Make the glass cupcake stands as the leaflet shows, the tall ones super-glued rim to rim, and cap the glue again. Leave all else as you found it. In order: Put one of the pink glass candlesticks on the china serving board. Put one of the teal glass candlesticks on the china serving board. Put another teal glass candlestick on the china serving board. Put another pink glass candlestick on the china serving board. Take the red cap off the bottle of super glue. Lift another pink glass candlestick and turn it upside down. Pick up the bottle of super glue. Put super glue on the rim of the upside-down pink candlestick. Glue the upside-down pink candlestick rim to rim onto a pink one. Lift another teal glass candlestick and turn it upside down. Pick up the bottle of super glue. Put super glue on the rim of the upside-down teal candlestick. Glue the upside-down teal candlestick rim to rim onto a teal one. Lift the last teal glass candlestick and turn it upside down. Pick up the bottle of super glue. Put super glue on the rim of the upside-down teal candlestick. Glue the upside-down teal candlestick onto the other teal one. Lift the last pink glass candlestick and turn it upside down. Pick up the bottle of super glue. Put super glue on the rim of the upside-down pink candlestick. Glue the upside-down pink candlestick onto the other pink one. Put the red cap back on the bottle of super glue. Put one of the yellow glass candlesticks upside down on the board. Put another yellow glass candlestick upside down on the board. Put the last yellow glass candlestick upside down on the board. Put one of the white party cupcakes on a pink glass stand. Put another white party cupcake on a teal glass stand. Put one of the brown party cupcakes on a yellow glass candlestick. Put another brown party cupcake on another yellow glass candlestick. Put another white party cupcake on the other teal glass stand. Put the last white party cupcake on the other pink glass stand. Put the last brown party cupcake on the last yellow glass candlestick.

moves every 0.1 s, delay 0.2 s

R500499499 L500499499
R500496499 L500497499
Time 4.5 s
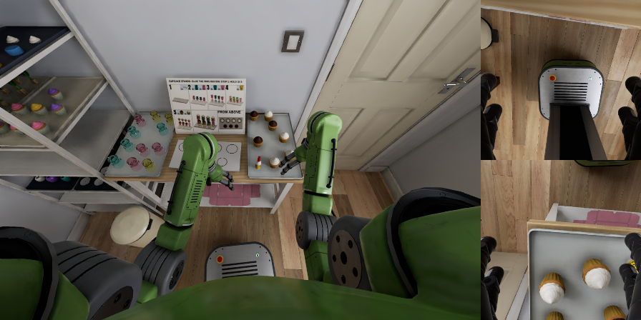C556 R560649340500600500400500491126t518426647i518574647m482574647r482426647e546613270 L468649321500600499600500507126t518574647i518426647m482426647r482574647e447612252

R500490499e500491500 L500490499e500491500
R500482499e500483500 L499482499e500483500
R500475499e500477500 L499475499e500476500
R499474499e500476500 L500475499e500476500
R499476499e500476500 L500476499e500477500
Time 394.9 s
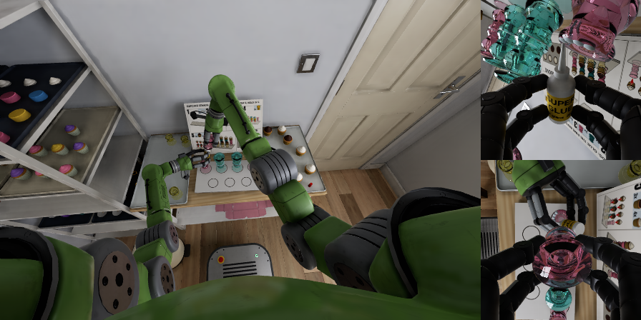C557 R465635364469595497490500600027t518478646i518521646m482522646r482481646e520590299 L456670369577527558436537568023t519519646i518481647m482480647r482519647e438634264

Ri503483495m503480493r503518493 L502499504
Ri503483495m503480493r503518493 L502499504
Ri503483495m503480493r503518493 L502499504
Ri503483495m503480493r503518493 L501499504
Ri503483495m503480493r503518493 L500499504
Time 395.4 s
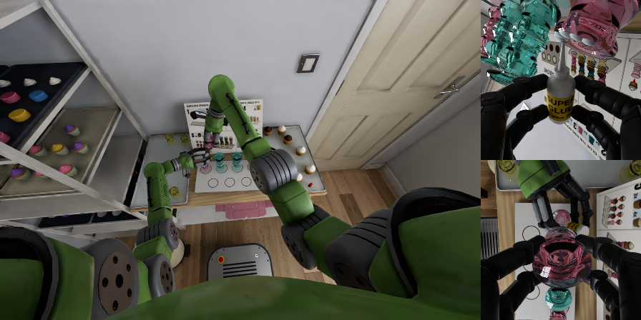C557 R465635364469595497490500600027t518478646i518521646m482522646r482481646e520590299 L457670371577527558436537568023t519519646i518481647m482480647r482519647e437633266

Ri503483495m503480493r503518493 L499499504
Ri503483495m503480493r503518493 L499499504
Ri503483495m503480493r503518493 L498498503
Ri503483495m503480493r503518493 L498499502
Ri503483495m503480493r503518493 L497499502
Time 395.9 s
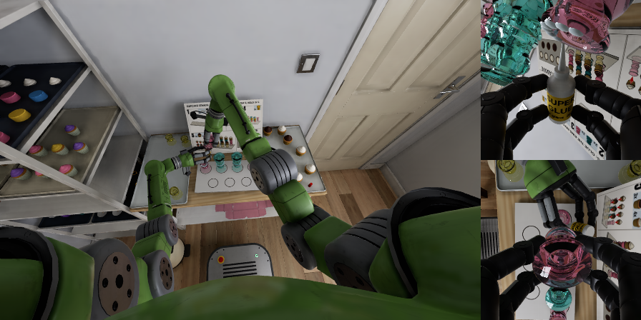C557 R465635364469595497490500600027t518478646i518521646m482522646r482481646e520590299 L457670374577527558436537568023t519519646i518481647m482480647r482519647e436633269

Ri503483495m503480493r503518493 L497499502
Ri503483495m503480493r503518493 L497499502
Ri503483495m503480493r503518493 L496499501
Ri503483495m503480493r503518493 L496498501
Ri503483495m503480493r503518493 L496498500
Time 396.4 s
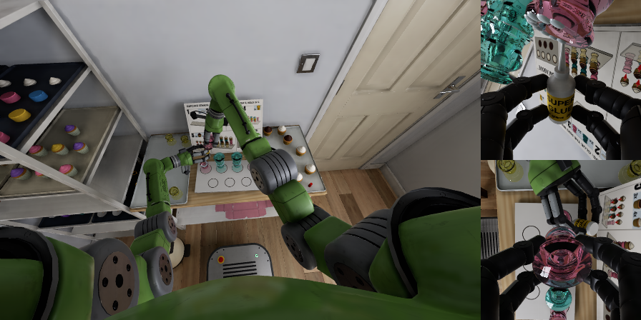C557 R465635364469595497490500600027t518478646i518521646m482522646r482481646e520590299 L455670375577527558436537568023t519519646i518481647m482480647r482519647e435632271

Ri503483495m503480493r503518493 L496499499
Ri503483495m503480493r503518493 L496499498
Ri503483495m503480493r503518493 L495498497
Ri503483495m503480493r503518493 L496497497
Ri503483495m503480493r503518493 L497498496
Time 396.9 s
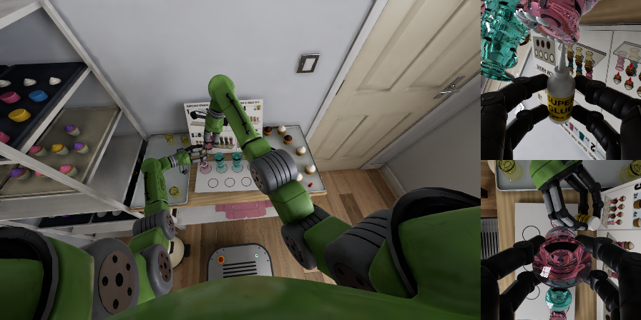C557 R465635364469595497490500600027t518478646i518521646m482522646r482481646e521590299 L452670375577527558436537568023t519519646i518481647m482480647r482519647e434631271

Ri503483495m503480493r503518493 L497499496
Ri503483495m503480493r503518493 L498499496
Ri503483495m503480493r503518493 L498499495
Ri503483495m503480493r503518493 L499499494
Ri503483495m503480493r503518493 L499499494
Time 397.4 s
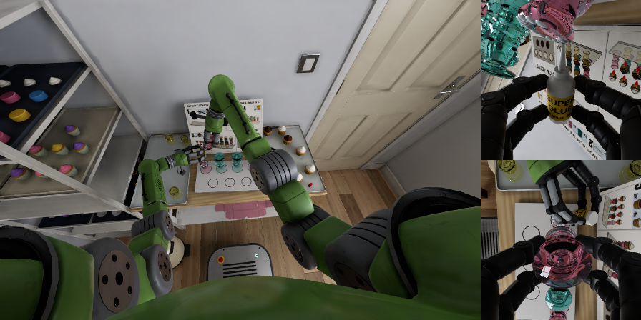C557 R465635364469595497490500600027t518478646i518521646m482522646r482481646e521590299 L450670374577527558436537568023t519519646i518481647m482480647r482519647e433632271

Ri503483495m503480493r503518493 L500499494
Ri503483495m503480493r503518493 L500499494
Ri503483495m503480493r503518493 L501499493
Ri503483495m503480493r503518493 L502499493
Ri503483495m503480493r503518493 L503499494
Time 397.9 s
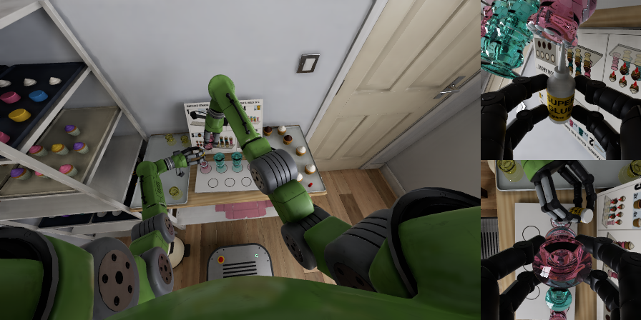C557 R465635364469595497490500600027t518478646i518521646m482522646r482481646e521590299 L449670371577527558436537567023t519519646i518481647m482480647r482519647e434632268

Ri503483495m503480493r503518493
Ri503483495m503480493r503518493
Ri503483495m503480493r503518493
Ri503483495m503480493r503518493
Rt499513496i503483495m503480493r503518493
Ri503483495m503480493r503518493 L501498499
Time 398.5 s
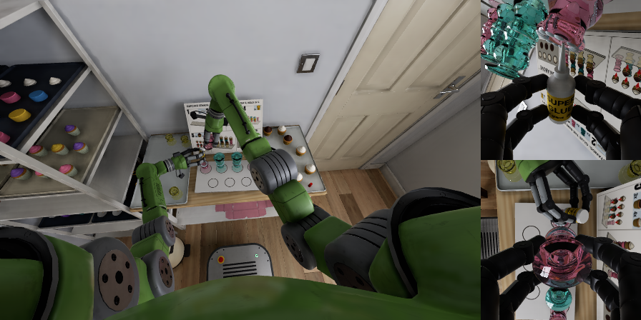C557 R465635364469595497490500600027t518478646i518521646m482522646r482481646e520590299 L449670370577527558436537568023t519519646i518481647m482480647r482519647e435633267

Ri503483495m503480493r503518493 L501497499
Ri503483494m503480493r503518493 L501496498
Ri503483494m503480493r503518493 L501494498
Ri503483494m503480493r503518493 L501493498
Ri503483495m503480493r503518493 L501492497499501499500
Ri503483495m503480493r503518493 L501491494496502498500
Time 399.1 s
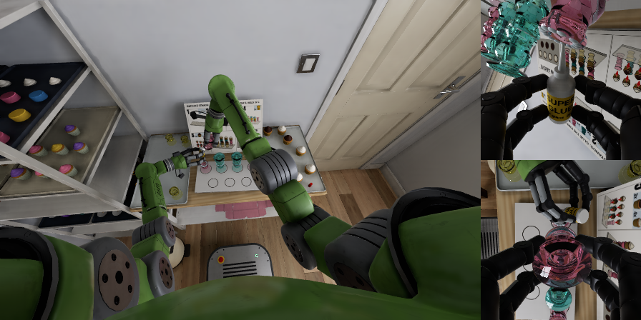C557 R465635364469595497490500600027t518478646i518521646m482522646r482481646e521590299 L449668369577527558436537568023t519519646i518481647m482480647r482519647e435633266

Ri503483495m503480493r503518493 L501491490494504497500
Ri503483494m503480493r503518493 L501493484491506495500
Ri503483494m503480493r503518493 L501493480488508494500
Ri503483494m503480493r503518493 L501493478486509493500
Ri503483495m503480493r503518493 L502493477485509493500
